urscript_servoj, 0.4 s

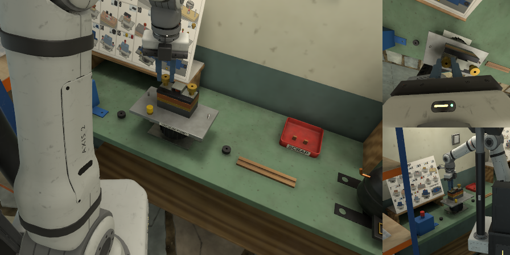R joints -70 12 108 0 60 165, 218 431 193, 0 0 -100, 100 -9 0, 23. Torso joints 455. Base. Camera 206 -188 648, 11 68 -72, 99 -8 8
servoj([-1.2200, 0.2082, 1.8877, 0.0012, 1.0447, 2.8838])
rq_move(203)
set_torso([0.455])
set_base([0.000, 0.000, 0.0000])

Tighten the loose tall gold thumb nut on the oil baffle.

servoj([-1.2199, 0.2050, 1.8921, 0.0011, 1.0427, 2.9064])
rq_move(168)
set_base([0.000, 0.000, 0.0001])
